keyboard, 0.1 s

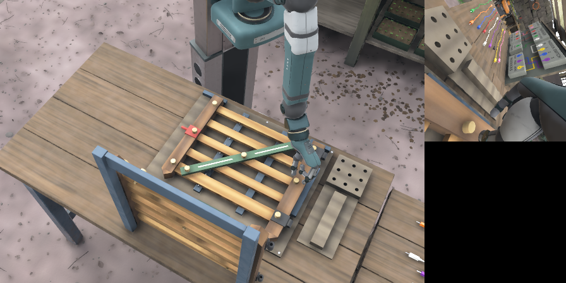R 274 1297 675, -26 92 -31, 67 -6 -74, 15, tips 15 26 124, 15 68 126, 7 43 74. Base. Camera 1397, 0 85 53, 100 0 0

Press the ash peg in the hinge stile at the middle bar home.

> s2 i1 e2 l2
